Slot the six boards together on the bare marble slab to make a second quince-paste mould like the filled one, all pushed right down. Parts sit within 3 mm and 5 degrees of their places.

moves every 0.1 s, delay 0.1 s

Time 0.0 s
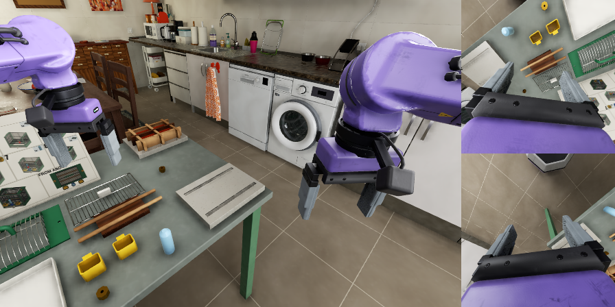C533 R542575309500600500400500496094e601528250 L424572342500600500400500496094e417521258 E497533

hold
E509501
E533502
E567505
E601507
E627509
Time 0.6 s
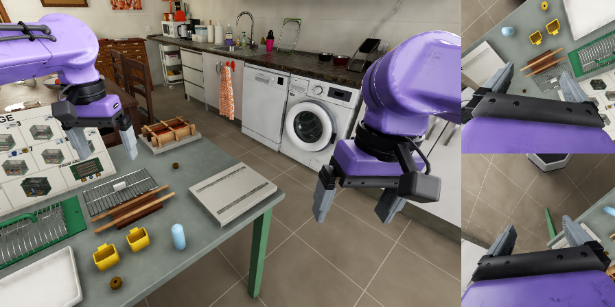C534 R550575304500600500400500506094e603528239 L437572349500600500400500506094e421521266 E503534

E640509
E637509
E618508
E587506
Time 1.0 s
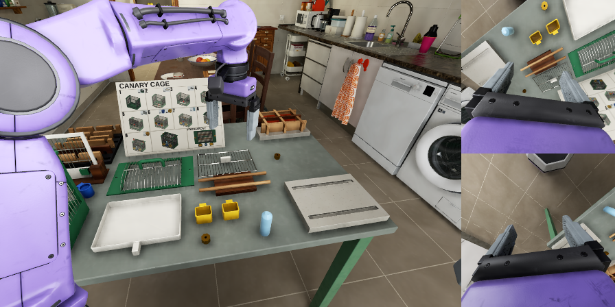C536 R583574265500600500418500557094e595527182 L510571362500600500418500557094e453520300 E534536

hold
hold
hold
hold
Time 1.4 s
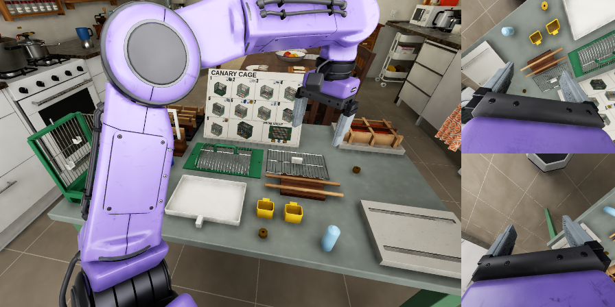C537 R591573238500600500438500579094e578526156 L549570352500600500438500579094e477519309 E551537

hold
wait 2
R500499500 L500499500
R500495500e500495500 L500494500e500495500
R500487500e500487500 L500487500e500487500
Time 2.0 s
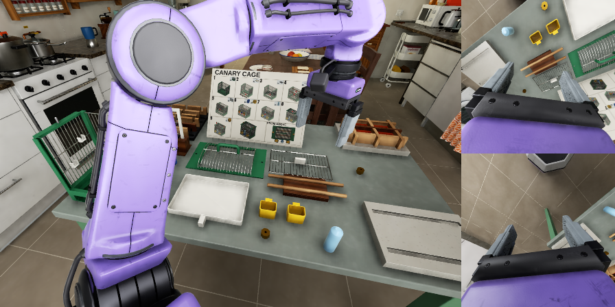C537 R591573238500600500439500579094e577526155 L550570352500600500439500579094e477519310 E552537

R500479500e500479500 L500479500e500479500
R499472500e499475500 L499473500e500475499
R499470500e498474501 L499470500e501475499
R500472500e498475500 L500472500e500476499
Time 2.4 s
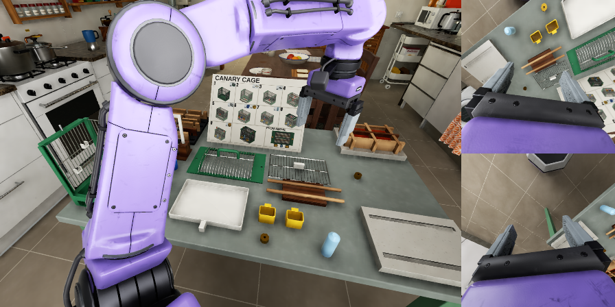C537 R591572238500600500439500579094e577527155 L550569352500600500439500579094e478520310 E552537

R500475500e499476500 L500475499e500476500
R500477500e500476500 L501477499e500476500
R500477500e500476500 L500477500e500476500
R500476500e500476500 L500475500e500476500
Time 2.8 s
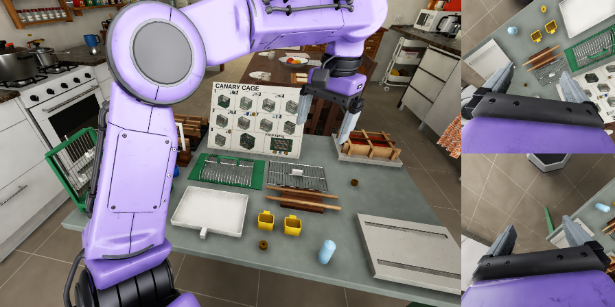C537 R591572238500600500439500579094e577527155 L550568352500600500439500579094e478520309 E552537

R500476500e500476500 L500476500e500476500
R500475500e500476500 L500476500e500476500
R500477500e500476500 L500477500e500476500
R500478500e501477499 L500478500e500476500
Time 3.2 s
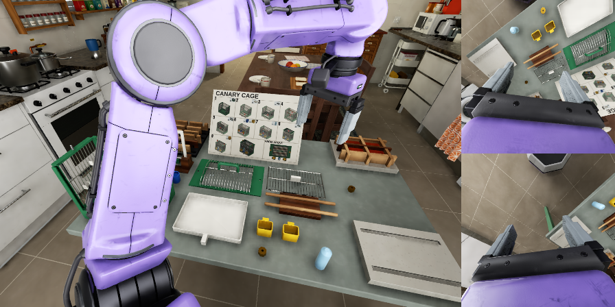C537 R591572238500600500439500579094e577527155 L550568352500600500439500579094e478520309 E552537

R500482500e502478499 L500482500e499476501
R500488500e502485499 L500489500e499483501
hold
hold
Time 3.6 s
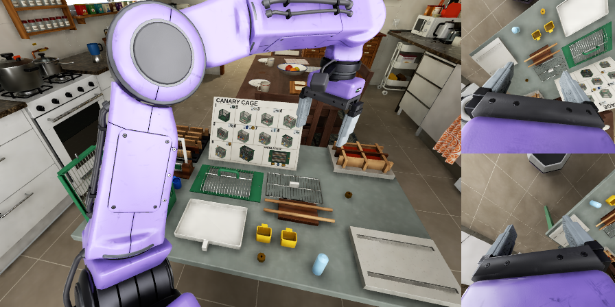C537 R591573238500600500439500579094e577527155 L550570352500600500439500579094e478519310 E552537

R500500500
hold
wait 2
B500500504
B500500512
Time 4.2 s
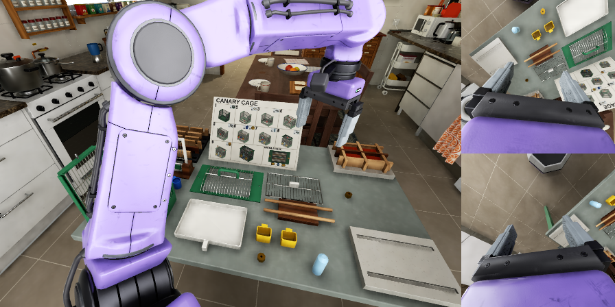C537 R591573238500600500439500579094e577526155 L550570352500600500439500579094e478519310 E552537

B500500521
L498500501 B500500529
B500500537
B500500545
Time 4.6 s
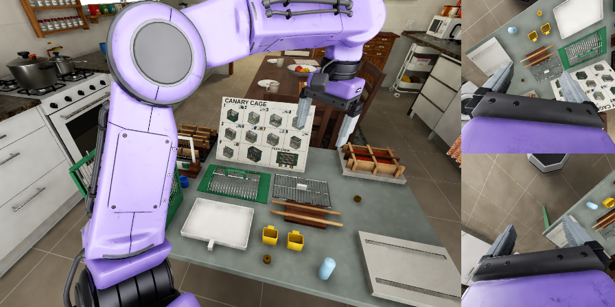C537 R591573238500600500439500579094e577526155 L550570352500600500439500579094e477519310 E552537

B500500551
R500500501 B500500557
B500500564
L499499501 B500500570
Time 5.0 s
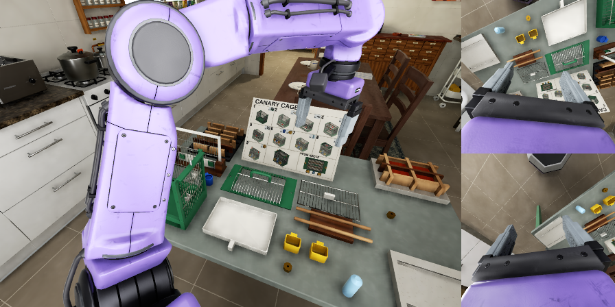C537 R591573238500600500439500579094e577526155 L550570352500600500439500579094e477519310 E552537

R499499501 B500500574
B500500578
L499500500 B500500582
B500500585
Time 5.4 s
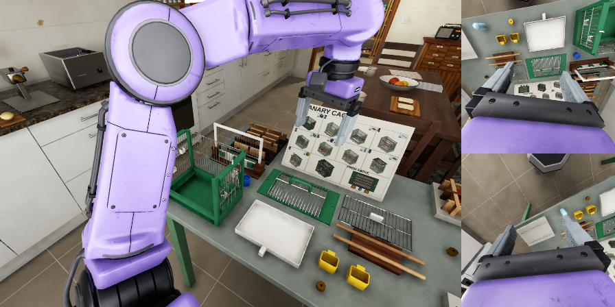C537 R591573238500600500439500579094e577526155 L549570352500600500439500579094e477519310 E552537

B500500586
B500500587
B500500588
B500500588
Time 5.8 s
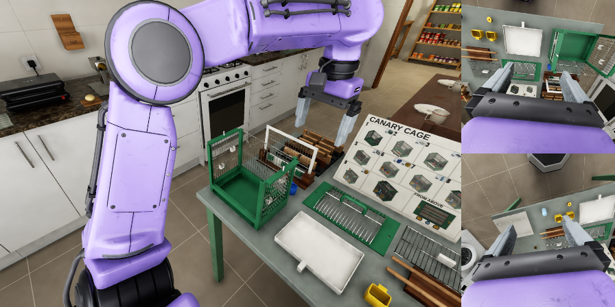C537 R591573238500600500439500579094e577526155 L549570352500600500439500579094e477519310 E552537

B500500587
B500500584
B500500581
B500500578
